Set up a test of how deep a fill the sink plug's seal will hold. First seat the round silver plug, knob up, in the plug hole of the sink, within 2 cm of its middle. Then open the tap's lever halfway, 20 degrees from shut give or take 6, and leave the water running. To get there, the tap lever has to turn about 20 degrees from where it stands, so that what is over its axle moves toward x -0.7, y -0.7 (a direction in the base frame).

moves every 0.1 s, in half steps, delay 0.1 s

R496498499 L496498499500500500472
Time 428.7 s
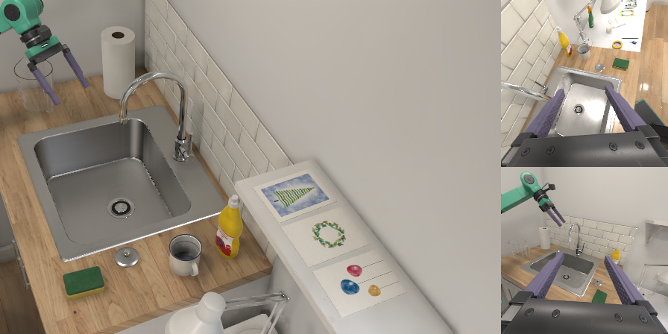C544 R381746457564507577577496436080e318800376 L415746551557573462436510424080e326748579

L504512491
L517536479500498502500
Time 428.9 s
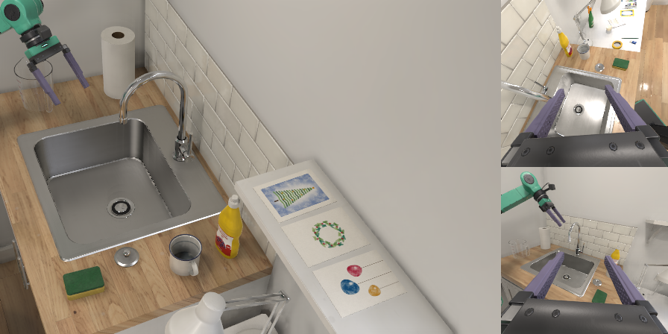C544 R381746457564507577577496436080e318800376 L416747551557573462436510424068e326748579

R498500498 L529556467502496502500
L537570459502496502500
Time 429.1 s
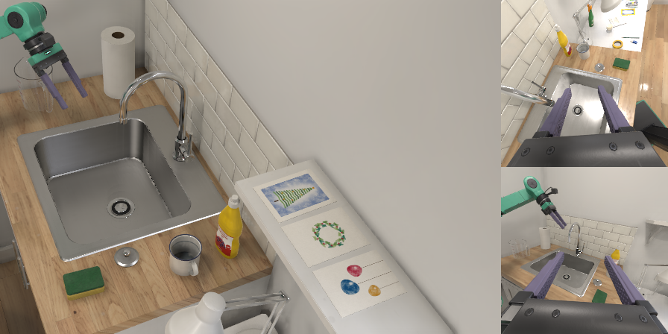C544 R381746457564507577577496436080e318800376 L418752548556574463437510423052e326749579

L540576453501496504500
L541578451501494504500
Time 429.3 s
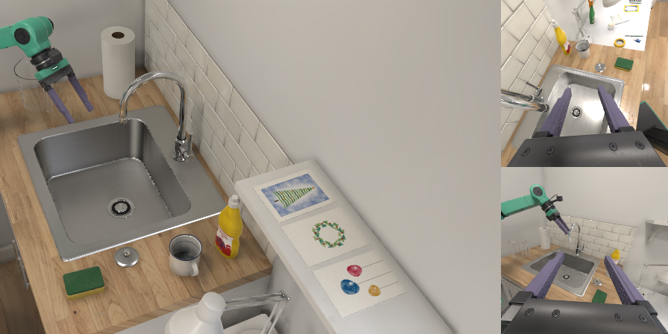C544 R381746457564507577577496436080e318800376 L423760544556575464438509422052e327749579

L541578451501494504500
L541576451499494504500
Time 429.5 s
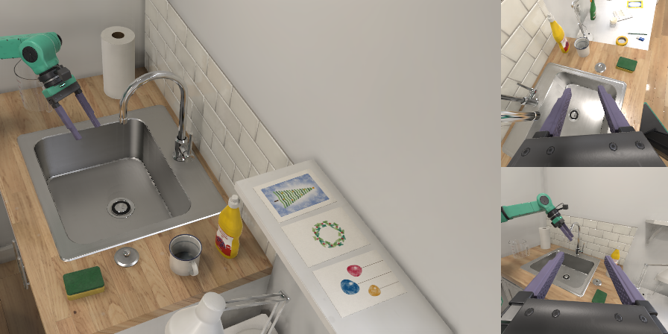C544 R381746457564507577577496436080e318800376 L428769538555576466439508421052e329749579

L541576449501492504500
L542574447501492504500
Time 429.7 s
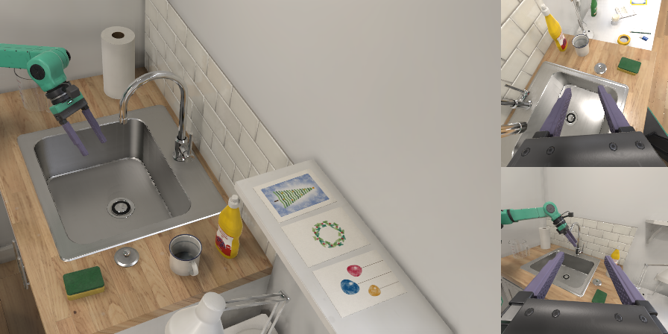C544 R381746457564507577577496436080e318800376 L432777533554577467441507420052e334749579

L540572445501490506500
L540570445503490507500
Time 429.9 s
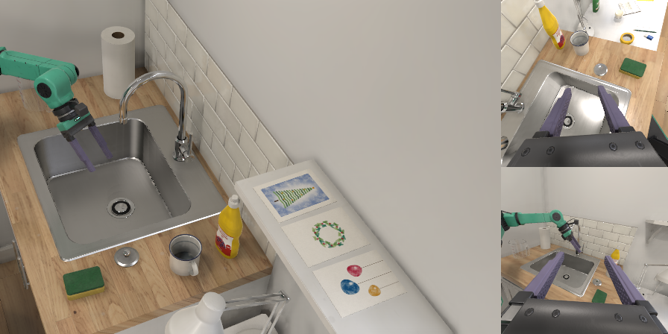C544 R381746457564507577577496436080e318800376 L437786527553579469443506418052e340750579

L541570443502490509500
L541568441502488509500
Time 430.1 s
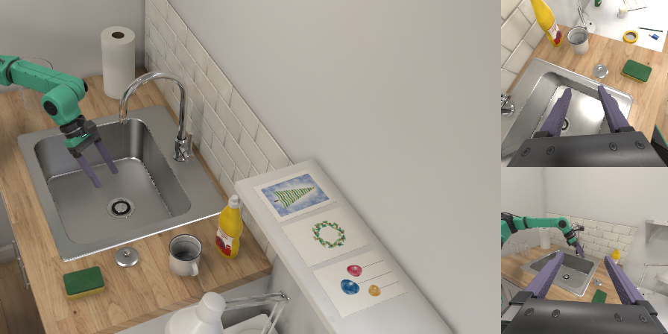C544 R381746457564507577577496436080e318800376 L442794521552581472446505416052e348753578

L540566437502486509500
L540562435502484511500
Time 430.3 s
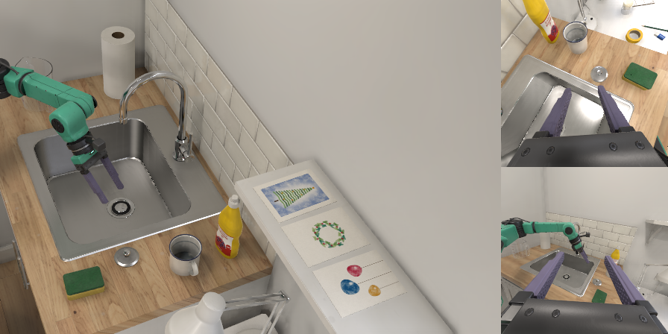C544 R381746457564507577577496436080e318800376 L446801515550583474450503414052e358758575

R496498499 L536556434503482513500e581542445
L534548434503482513500
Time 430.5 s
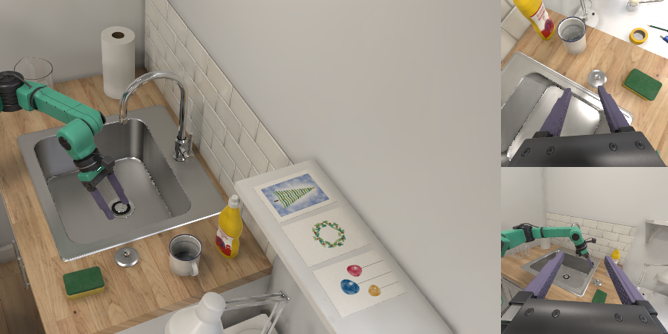C544 R381746457564507577577496436080e318800376 L451808508547586478455501411052e367764570

L531538439504484511500
L523532448502486509500
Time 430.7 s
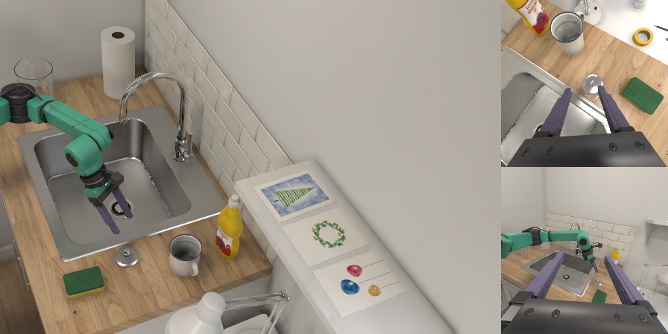C544 R381746457564507577577496436080e318800376 L455814500543588482460500408052e375767563

L513518466501490506500
L503504486
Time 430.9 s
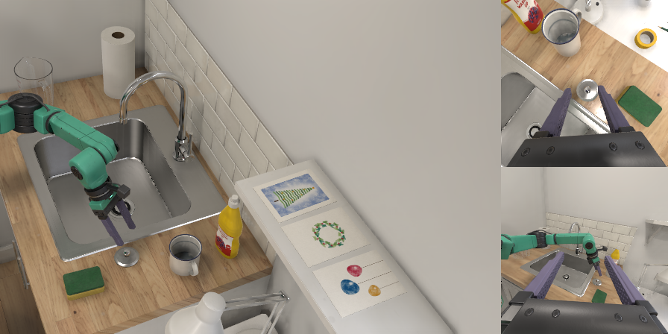C544 R381746457564507577577496436080e318800376 L457817495541590484464500407052e381770557

L498498498
hold
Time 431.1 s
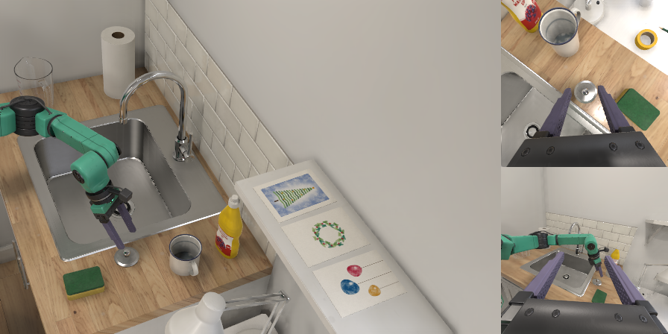C544 R381746457564507577577496436080e318800376 L457817494541590485465500406052e382770555

hold
hold
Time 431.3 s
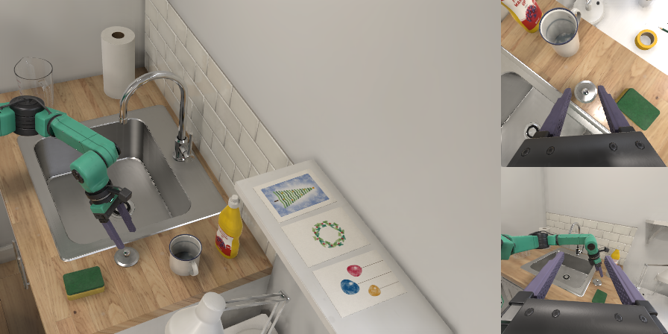C544 R381746457564507577577496436080e318800376 L457817494541590485465500406052e382770555

hold
hold
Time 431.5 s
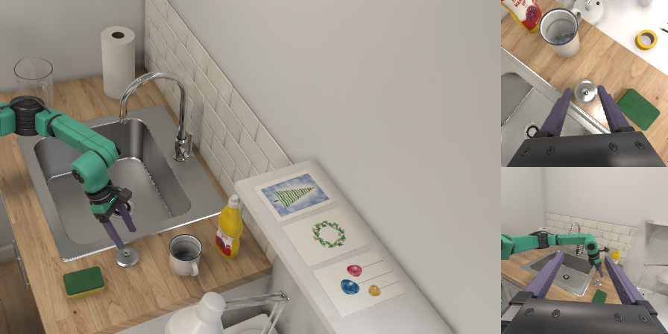C544 R381746457564507577577496436080e318800376 L458817494541590485465500406052e382770555

hold
L496524501
L496552499
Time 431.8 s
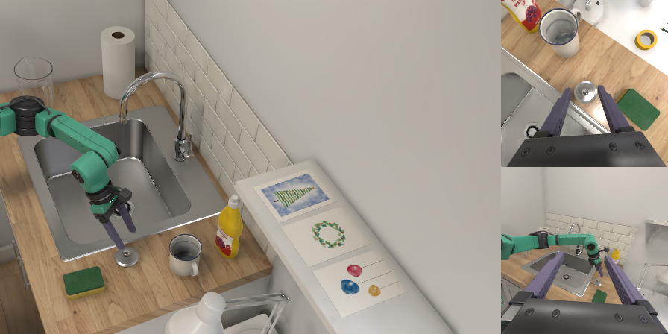C544 R381746457564507577577496436080e318800376 L458817494541590485465500406052e382770555

L498562500
L498558500
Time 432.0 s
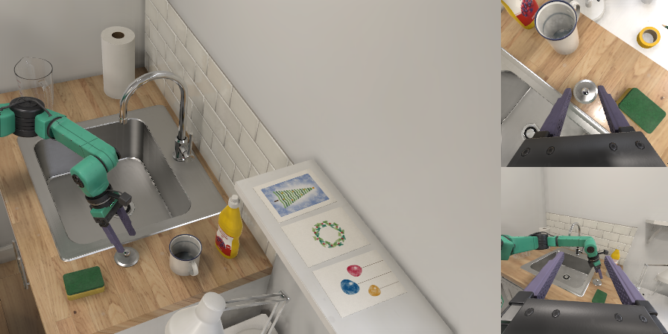C544 R381746457564507577577496436080e318800376 L457823494541590485465500406052e382772555

L498546500
L498532500
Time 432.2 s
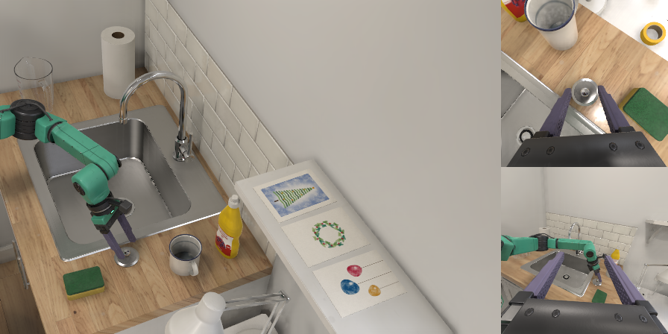C544 R381746457564507577577496436080e318800376 L457830494541590485465500406052e382774554

L496516499
hold
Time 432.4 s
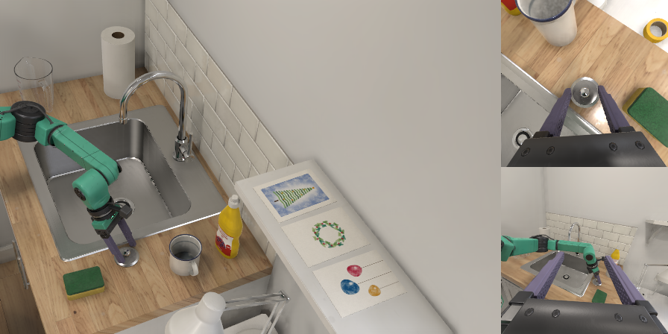C544 R381746457564507577577496436080e318800376 L458834494541590485465500406052e381775554

hold
hold
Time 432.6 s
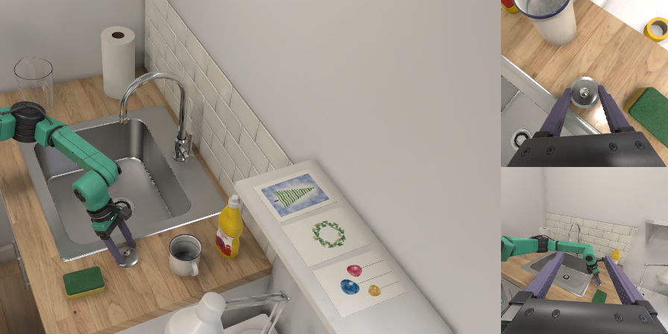C544 R381746457564507577577496436080e318800376 L457834494541590485465500406052e381775554

hold
L498498502500500500460
L498498502500500500460
L498498500500500500460
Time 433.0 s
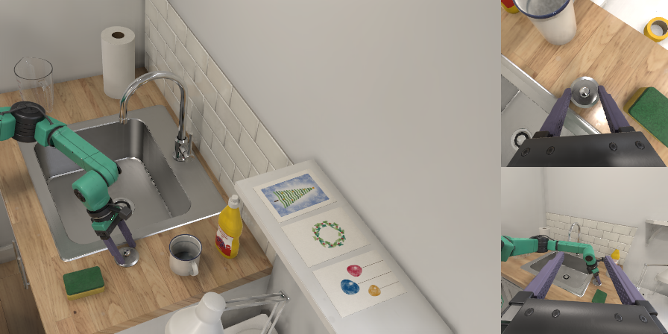C544 R381746457564507577577496436080e318800376 L457834494541590485465500406052e381775554

L498498500500500500460
L498498500502500500480
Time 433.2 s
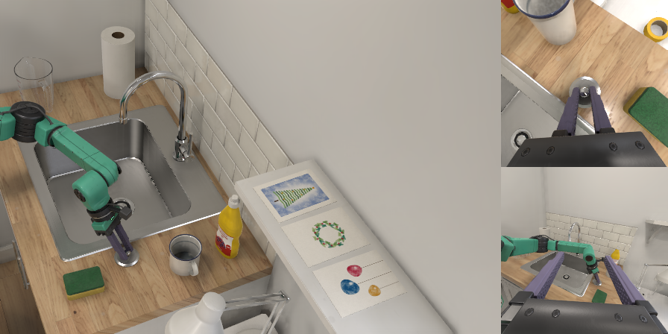C544 R381746457564507577577496436080e318800376 L457834494541590485465500406020e381775554

hold
L498496500
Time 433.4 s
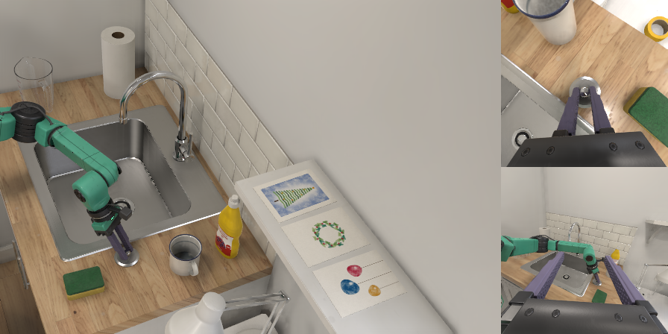C544 R381746457564507577577496436080e318800376 L457834494541590485465500406020e381775554

L497478505
L495456515498496498500
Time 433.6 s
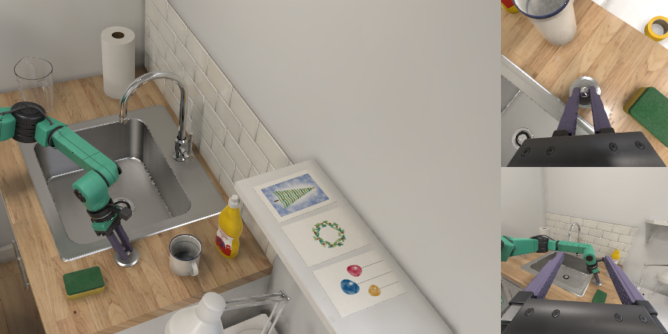C544 R381746457564507577577496436080e318800376 L457834494540590485465500406020e382775554

L488442536500490500500
L483444562500484500500
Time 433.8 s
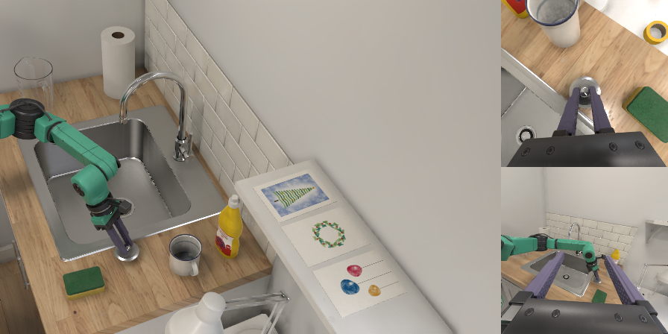C544 R381746457564507577577496436080e318800376 L457828497542590486468500405020e381774556

L478470583500476500500
L476496595500470502500
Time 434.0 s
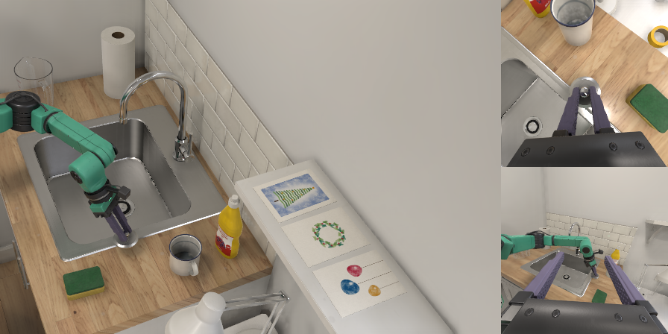C544 R381746457564507577577496436080e318800376 L455823504543590489474500403020e378771560

L476512597500466502500
L478520594500468500500
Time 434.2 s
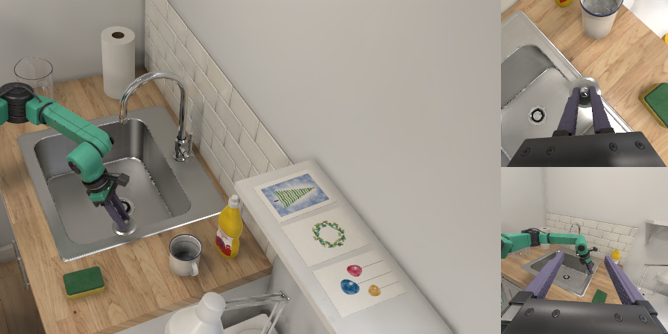C544 R381746457564507577577496436080e318800376 L453823515543590494486500401020e373768565

L481520582502472500500
L482514566502476500500
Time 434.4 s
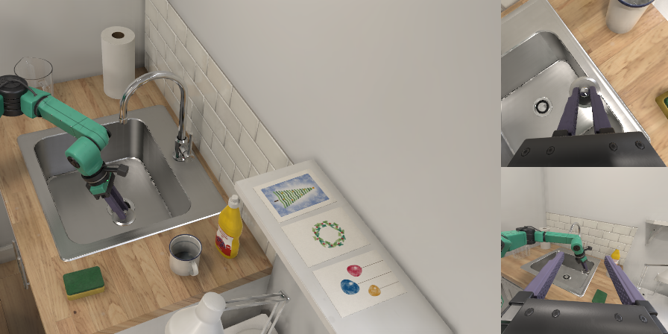C544 R381746457564507577577496436080e318800376 L451826525544590499498500400020e368766569

L488506536
hold
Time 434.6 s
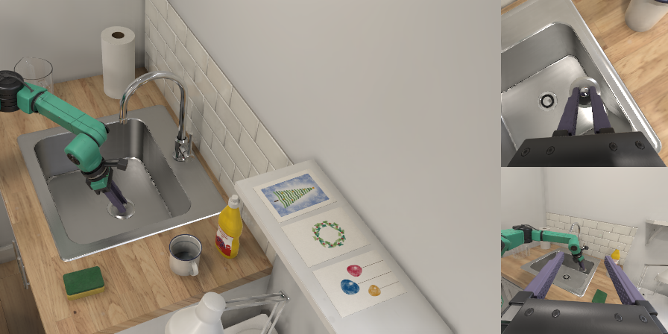C544 R381746457564507577577496436080e318800376 L449827531544590503506500400020e365765571

L498498500
hold
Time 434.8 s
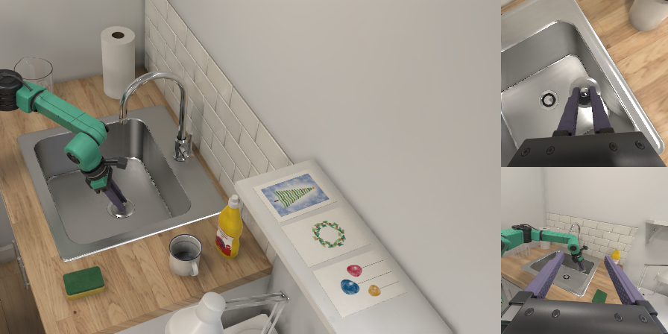C544 R381746457564507577577496436080e318800376 L449828532544590503506500400020e364764572

L497500504500498500500
L493518523500490500500
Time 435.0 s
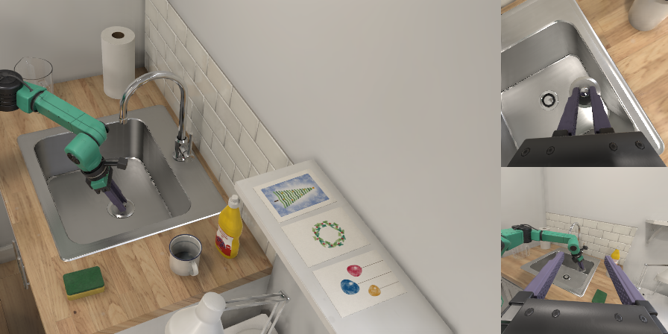C544 R381746457564507577577496436080e318800376 L449828532544590503506500400020e364764571

L488538547500482500500
L484552564500476500500
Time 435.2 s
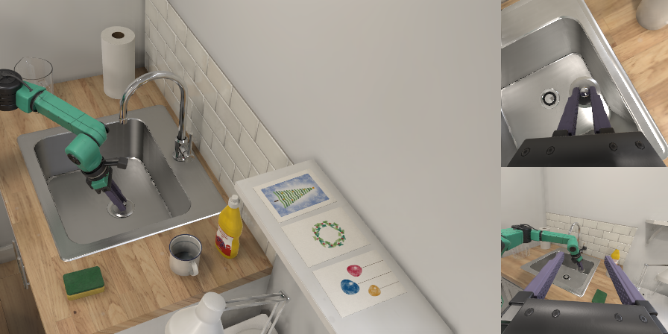C544 R381746457564507577577496436080e318800376 L449831535543590505511500401020e364764572

L482560574500470500500
L482564578500468498500
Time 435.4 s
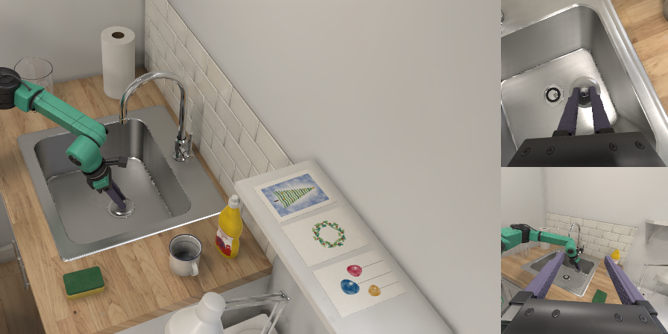C544 R381746457564507577577496436080e318800376 L447837543542590509521500402020e362764573

L481566580500470498500
L479564579500470500500
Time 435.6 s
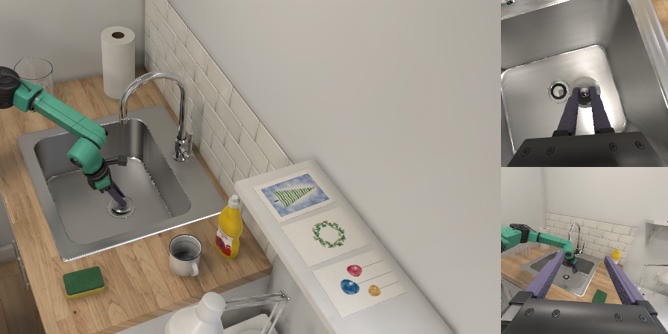C544 R381746457564507577577496436080e318800376 L445845552541590514533500405020e361764573

L480564577500470500500
L483562572502470500500
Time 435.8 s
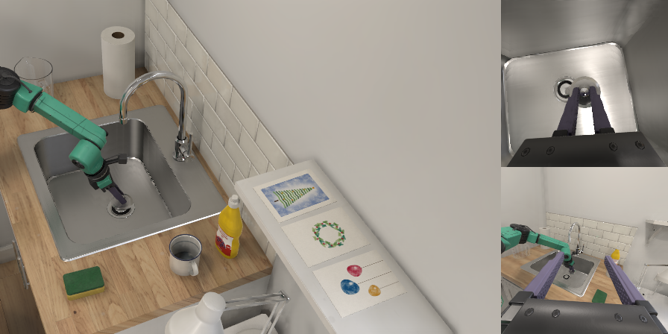C544 R381746457564507577577496436080e318800376 L444852561539590518543500410020e360764574

L484560564502474500500
L485556550500480498500
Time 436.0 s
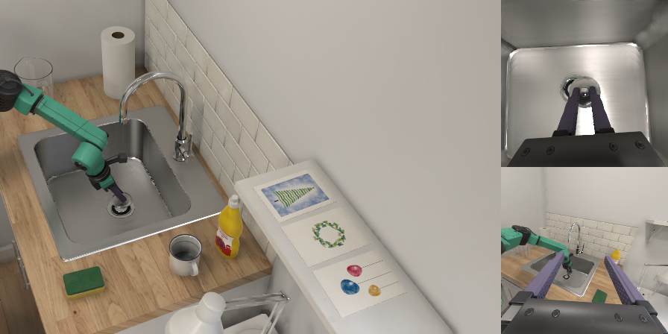C544 R381746457564507577577496436080e318800376 L442859568537590523553500415020e361766573

L488554536500486498500
L492550521500492500500
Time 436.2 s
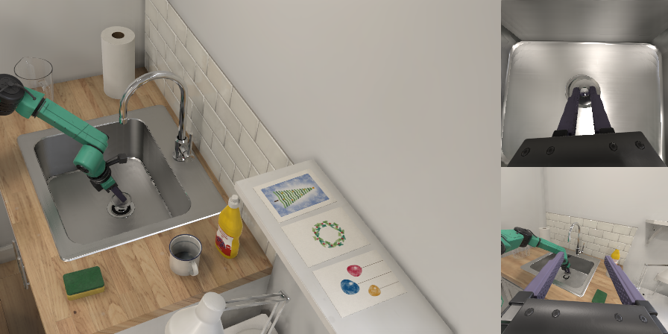C544 R381746457564507577577496436080e318800376 L441866574535590525559500419020e362769572

L496544509500496500500
L497534504
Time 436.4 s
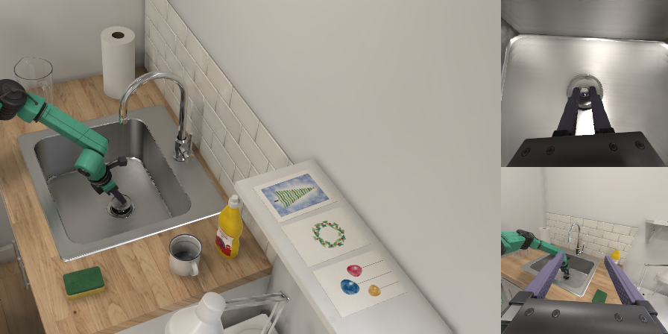C544 R381746457564507577577496436080e318800376 L440872576534590526561500420020e363772571

L498524500
L496512499
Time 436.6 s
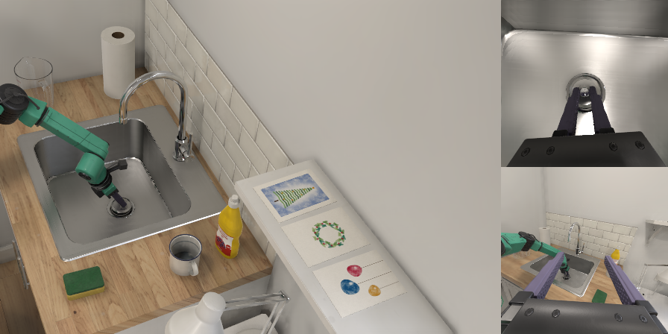C544 R381746457564507577577496436080e318800376 L440875576534590526561500421020e364775569

hold
hold
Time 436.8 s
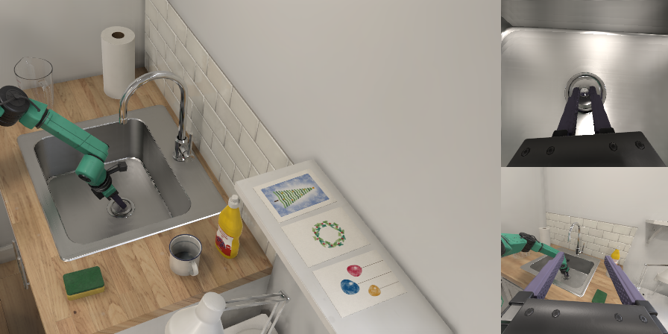C544 R381746457564507577577496436080e318800376 L440877576534590526561500421020e365776569

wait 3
L498498500502500500525
hold
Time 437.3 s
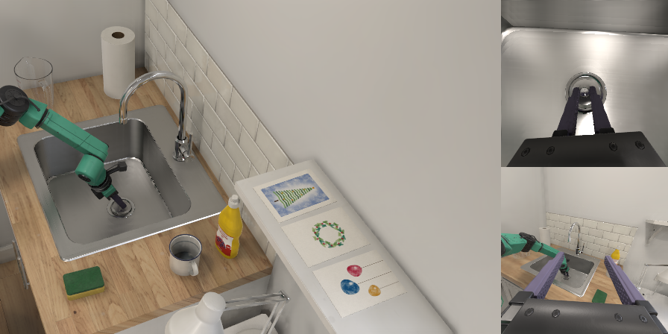C544 R381746457564507577577496436080e318800376 L440876576534590526561500421020e365776569

hold
L498496498
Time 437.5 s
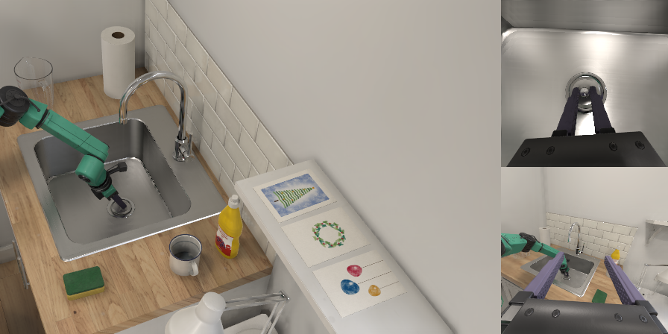C544 R381746457564507577577496436080e318800376 L440877576534590527561501421034e365776569

hold
hold
